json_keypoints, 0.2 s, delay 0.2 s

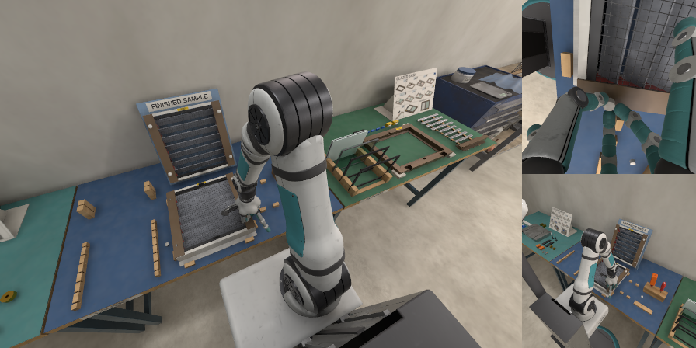R 408 41 73, -1 0 -100, 70 -71 0, 14, tips 0 -15 146, 106 -35 135, 9 12 146, -9 12 147, -104 -34 137. Base. Camera 13 156 846, 59 -26 -76, -40 -92 0
{"arm": {"points": [408.7, 41.1, 193.4, 395.8, 52.8, 73.5, 419.8, 28.6, 73.4], "thumb": [0.0, -14.8, 146.2], "index": [106.0, -34.7, 134.7], "middle": [9.2, 12.4, 146.4], "ring": [-8.6, 12.2, 146.7], "little": [-104.2, -34.0, 136.6]}, "base": [0.0, 0.0, 0.000]}

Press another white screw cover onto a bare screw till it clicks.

{"arm": {"points": [409.1, 41.3, 191.2, 397.4, 52.0, 71.3, 419.3, 29.9, 71.2], "thumb": [0.0, -14.0, 145.8], "index": [105.9, -34.1, 134.7], "middle": [8.5, 11.8, 146.0], "ring": [-8.2, 11.2, 146.1], "little": [-108.5, -35.4, 132.6]}, "base": [0.1, 0.2, 0.000]}
